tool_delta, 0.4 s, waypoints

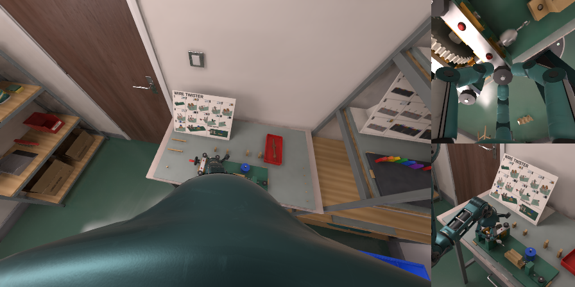R -9 796 251, 0 100 1, 19 1 -98, 30, tips 0 -24 151, 19 11 150, -21 12 151. Base. Camera 919, 0 87 50, 100 0 0

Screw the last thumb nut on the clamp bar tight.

R500501501499500431505t500499501i503502502m498501501 B500500500
